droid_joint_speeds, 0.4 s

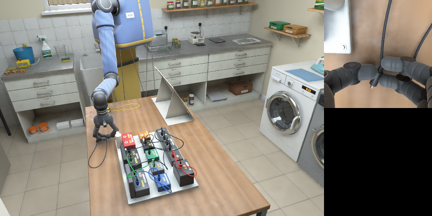R joints 23 12 36 80 -16 -106 93, 732 -668 21, 0 0 -100, -42 -91 0, 3, tips 0 -12 158, 15 14 158, -15 12 160. Torso joints 947. Base. Camera 1839 -1127 871, -68 55 -50, 64 77 -3

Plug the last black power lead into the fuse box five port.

[0.00, 0.00, 0.00, 0.03, 0.00, -0.04, -0.01, 1.00, 0.000, 0.000, 0.000, 0.000, 0.000, 0.000, 0.000, 0.000, 0.000, 0.000, 0.000, 0.000, 0.000]
